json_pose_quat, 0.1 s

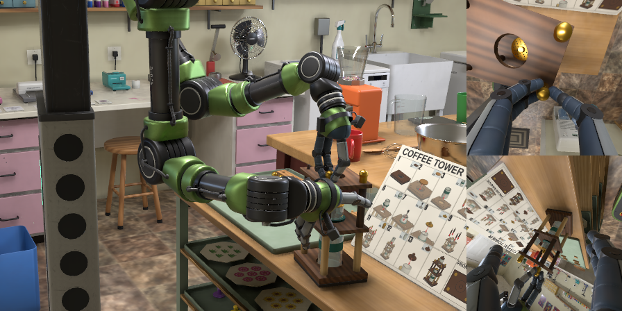R 379 -442 226, 57 54 -62, -81 22 -55, 126, tips 0 -75 146, 12 74 147, -12 74 147. L 442 -282 272, -1 0 -100, 17 -99 0, 9, tips 0 14 145, 12 -10 146, -12 -13 147. Base. Camera -198 -1606 725, 28 92 -27, 96 -29 2
{"right": {"position": [0.379, -0.442, 0.226], "rotation": [0.434, -0.625, 0.649, -0.005], "gripper": 0.126, "thumb": [0.000, -0.075, 0.146], "index": [0.012, 0.074, 0.147], "middle": [-0.012, 0.074, 0.147]}, "left": {"position": [0.442, -0.282, 0.272], "rotation": [0.000, 0.996, 0.085, -0.003], "gripper": 0.009, "thumb": [0.000, 0.014, 0.145], "index": [0.012, -0.010, 0.146], "middle": [-0.012, -0.013, 0.147]}, "base": [0.000, 0.000, 0.000]}

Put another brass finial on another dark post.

{"right": {"rotation": [0.433, -0.625, 0.649, -0.005]}, "left": {"position": [0.442, -0.282, 0.269], "gripper": 0.000, "thumb": [0.000, 0.005, 0.141], "index": [0.012, -0.004, 0.144], "middle": [-0.012, -0.001, 0.142]}}
